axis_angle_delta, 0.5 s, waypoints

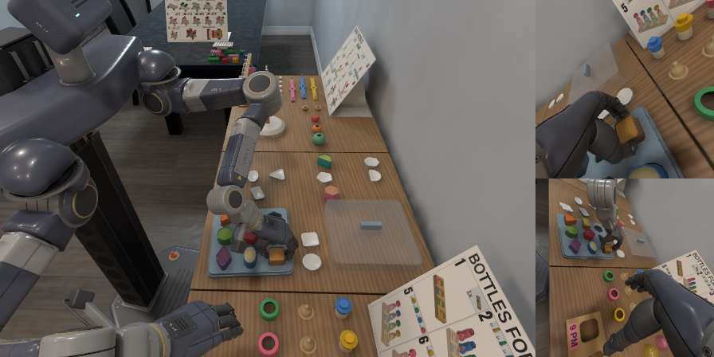R 400 -361 213, 0 0 -100, 50 86 0, 96, tips 15 -12 123, 21 106 124, 4 106 125, -13 107 122, -28 104 102. L 472 -54 39, 1 0 -100, -97 -26 -1, 37, tips 15 -21 124, 24 -73 125, 6 -73 125, -10 -42 56, -22 -42 51. Camera 564 -514 759, -17 71 -68, 97 22 -2

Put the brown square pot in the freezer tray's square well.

right position: 0.0 0.0 0.0
left position: 0.0 0.0 0.0; rotation: -0.10 0.97 -0.23 0.1; gripper: 4.2; thumb: 0.0 0.2 0.0; index: 0.0 -0.4 0.0; middle: 0.0 -0.3 0.0; ring: 0.0 0.1 0.0; little: 0.0 0.0 0.0
